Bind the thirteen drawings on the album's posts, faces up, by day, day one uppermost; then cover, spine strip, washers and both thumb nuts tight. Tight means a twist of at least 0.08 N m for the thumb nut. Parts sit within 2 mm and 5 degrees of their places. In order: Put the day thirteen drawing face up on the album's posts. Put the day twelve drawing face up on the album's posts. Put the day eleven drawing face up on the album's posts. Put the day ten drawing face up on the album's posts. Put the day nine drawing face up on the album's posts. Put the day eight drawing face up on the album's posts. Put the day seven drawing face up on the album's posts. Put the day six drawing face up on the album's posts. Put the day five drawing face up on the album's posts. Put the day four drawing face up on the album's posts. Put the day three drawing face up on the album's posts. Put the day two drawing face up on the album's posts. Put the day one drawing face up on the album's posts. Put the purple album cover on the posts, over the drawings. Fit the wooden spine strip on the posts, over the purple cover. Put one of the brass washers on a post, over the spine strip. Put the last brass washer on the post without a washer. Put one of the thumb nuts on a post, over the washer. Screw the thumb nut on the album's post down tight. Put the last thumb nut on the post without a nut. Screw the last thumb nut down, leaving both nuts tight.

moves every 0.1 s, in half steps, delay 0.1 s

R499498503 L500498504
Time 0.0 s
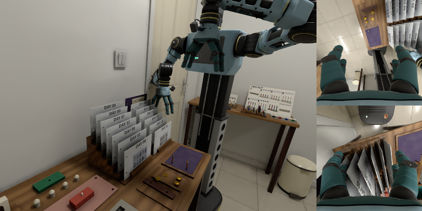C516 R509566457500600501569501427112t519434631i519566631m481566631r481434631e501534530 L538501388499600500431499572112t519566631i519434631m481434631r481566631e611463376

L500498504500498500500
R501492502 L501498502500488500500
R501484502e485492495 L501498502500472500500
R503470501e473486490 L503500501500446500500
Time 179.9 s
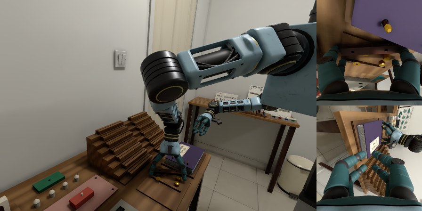C516 R562590445445548432469412463012t518486631i519514631m481514631r481486631e662540457 L518608377499596471599497487112t518571628i519428627m481434630r481565631e503509335

L502476496t500494503i500508504m500500501r500501500
L503474498t500496502i500506503r500504499
L502478499t500498501m500496499r500505498
Lt500496502m500499500r500502500
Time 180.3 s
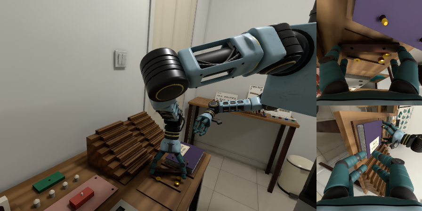C516 R562590445445548432469412463012t518486631i519514631m481514631r481486631e662540457 L518605377499596471599497487112t518567630i519431630m481437632r481563632e503507333

Lt500503499i500498499m500495498r500505498
hold
L502500499t500504498
hold
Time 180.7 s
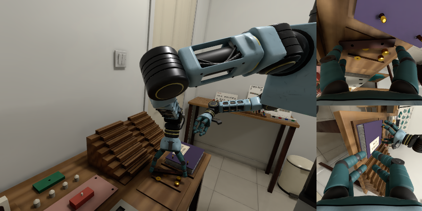C516 R562591445445548432469412463012t518486631i519514631m481514631r481486631e662540457 L518603377499596471599497487112t518568630i519432630m481433630r481567630e503507333

hold
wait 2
L504494500t500491502i500508502m500509502r500492502
L504490500501498502500t500487502i500511502m500513502r500488502
L503482501502486503500t500489501i500510501m500511501
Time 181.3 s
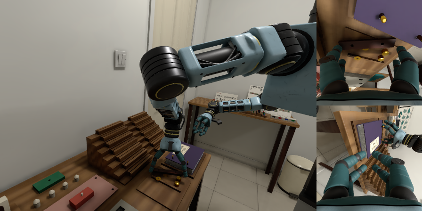C516 R562591445445548432469412463012t518486631i519514631m481514631r481486631e662540457 L518603377499596471599497487112t518565630i519434630m481434631r481566630e503507333

L501478502506470506500t500488500i500513500m500512500r500487500
L498478504510446508500t500489500i500511500m500511500r500489500
L496482505512424512500t500488500i500512500m500511500r500489500
L494488506515404517500t500488500i500512500m500511500r500489500
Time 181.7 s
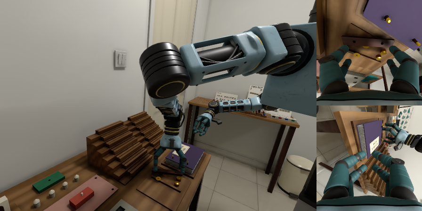C516 R562590445445548432469412463012t518486631i519514631m481514631r481486631e662540457 L518600377501597474600500504085t518550631i519448631m481449631r481551631e503505330

L493492509517390518500t500488500i500512500m500511500r500489500
L493496509518384519500t500488500i500511500m500511500r500489500
L493498509519380521500t500488500i500512500m500511500r500489500
L495500508519380521500t500488500i500512500m500511500r500489500
